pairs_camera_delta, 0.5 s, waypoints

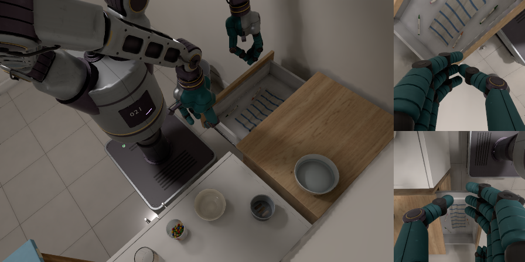R 21 -49 1090, 16 48 86, -65 -61 46, 29, tips 0 -30 232, 37 28 235, 0 28 234, -37 28 235. L 248 -363 1329, 28 60 75, -96 11 27, 0, tips 0 11 231, 37 -3 232, 0 -12 235, -37 -3 232. Camera 1220, -15 -49 -86

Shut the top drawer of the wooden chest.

R: position x=+0 y=-1 z=+0 grip=+1 thumb thumb_x=+0 thumb_y=-1 thumb_z=+0 index index_x=+0 index_y=+0 index_z=-1 middle middle_x=+0 middle_y=+0 middle_z=+0 ring ring_x=+0 ring_y=+0 ring_z=+0 | L: position x=-48 y=-29 z=+63 rotation rx=-16.9 ry=-14.8 rz=-23.5 thumb thumb_x=+0 thumb_y=-10 thumb_z=-5 index index_x=+0 index_y=+0 index_z=+0 middle middle_x=+0 middle_y=+9 middle_z=-4 ring ring_x=+0 ring_y=+0 ring_z=+0
